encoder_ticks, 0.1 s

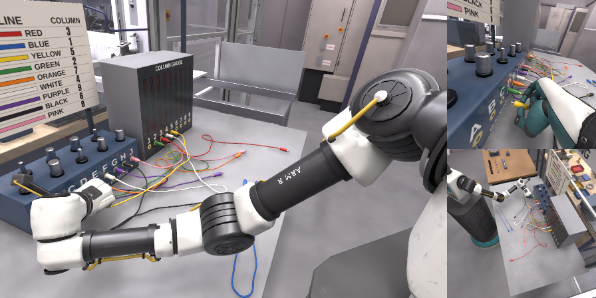R joints 31 21 57 -40 -94 130, 463 -583 41, 21 -51 -84, -69 -68 24, 1, tips 17 34 106, 18 57 108, 7 45 63, -10 43 56, -22 42 51. Torso joints 370. Base. Camera 357 10 515, -36 -80 -48, -92 37 8
2398,2291,2700,1595,978,3525,1,17,34,106,18,57,108,7,45,63,-10,43,56,-22,42,51,370,0,0,2048

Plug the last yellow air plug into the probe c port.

2406,2291,2686,1594,985,3528,0,18,39,104,19,52,105,7,45,63,-10,44,56,-21,41,52,370,0,0,2048
